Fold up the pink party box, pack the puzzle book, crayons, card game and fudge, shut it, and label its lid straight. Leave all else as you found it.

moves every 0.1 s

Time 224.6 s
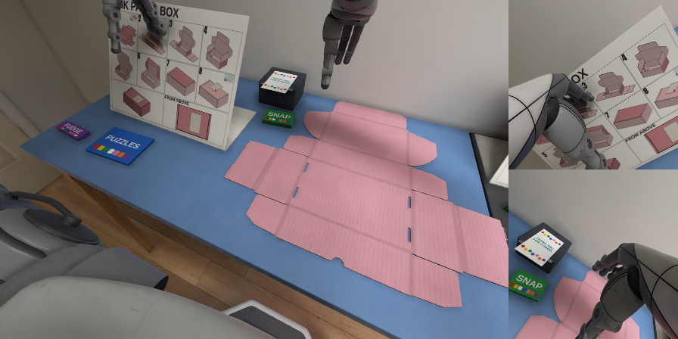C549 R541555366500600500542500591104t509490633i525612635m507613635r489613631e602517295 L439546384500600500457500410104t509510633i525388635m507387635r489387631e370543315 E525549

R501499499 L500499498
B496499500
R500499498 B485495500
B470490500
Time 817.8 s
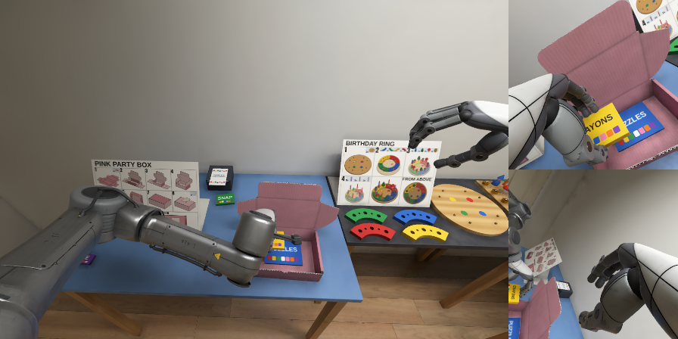C541 R589568338462588528428453550048t513519634i525583635m507583635r489584631e650526231 L514651342512599500494501400053t513486634i525417636m507417635r489417631e416597323 E500541

Lt499482498
L500501500t499481497
L502508505t499481497
L504516509500501500500t499481497
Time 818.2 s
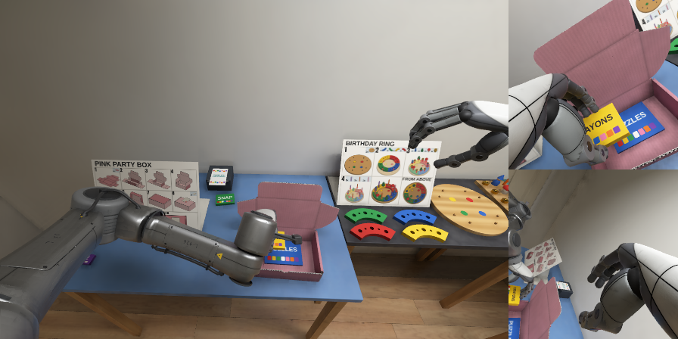C541 R589568338462588528428453550048t513519634i525583635m507583635r489584631e650526232 L515654343512599500493500400053t513486634i525417636m507417635r489417631e417597323 E500541

L504520510t499482497
L504521510500501500500t499482497
L504524511t499482497e507507498
L503527511t499482498e507508498
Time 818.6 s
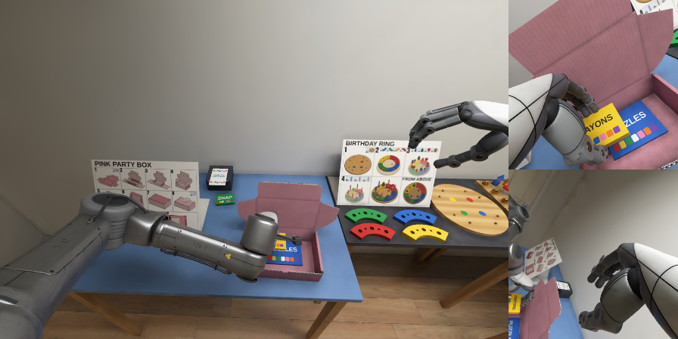C541 R589568338462588528428453550048t513519634i525583635m507583635r489584631e650526232 L517664348512599499492500400053t513486634i525417636m507417635r489417631e420601321 E500541

L502529510t499482498e507511496
L501530507t499482498e507513493
L500530502t499481497e506514492
L500529498t499481497
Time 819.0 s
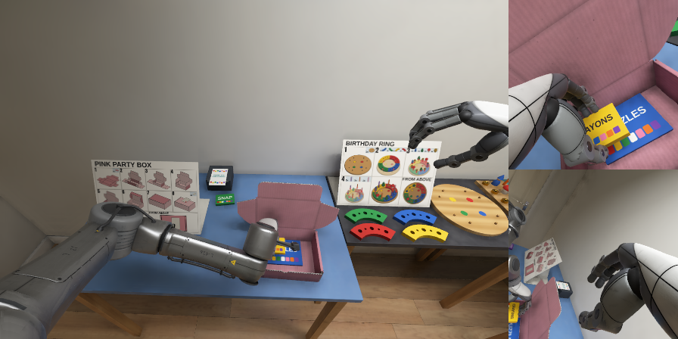C541 R589568338462588528428453550048t513519634i525583635m507583635r489584631e650526231 L518678351512599499492500400053t513486634i525417636m507417635r489417631e422606319 E500541

L500528497t499481497
L499526499t499482497
L498524499t499482497
L498519499t499482498e505507495
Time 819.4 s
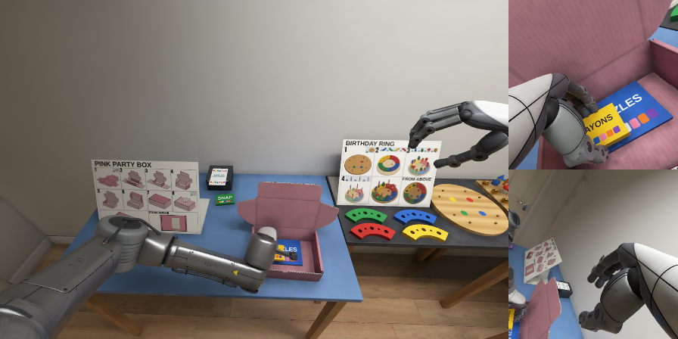C541 R589568338462588528428453550048t513519634i525583635m507583635r489584631e650526231 L518689351512599499492500400053t513486634i525417636m507417635r489417631e424613315 E500541

L498510499500500500500t499482498e504502499
L499502499t499482498
Lt499481497
Lt499481497
Lt499481497
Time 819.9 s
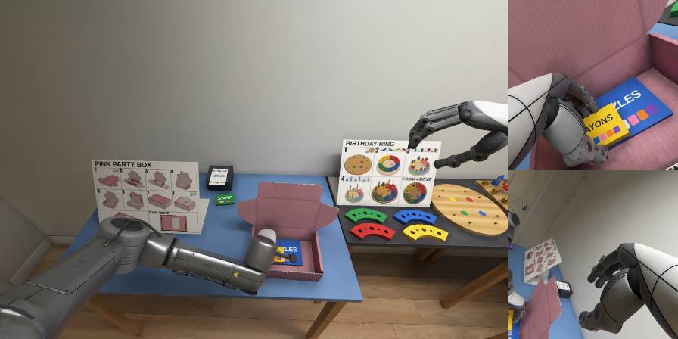C541 R589568338462588528428453550048t513519634i525583635m507583635r489584631e650526232 L518691351512599499492500400053t513486634i525417636m507417635r489417631e425613314 E500541

L499500500t499482497i499509498
L499502500t499482498
L499502499t499482497
L499501499t499481498r499503500
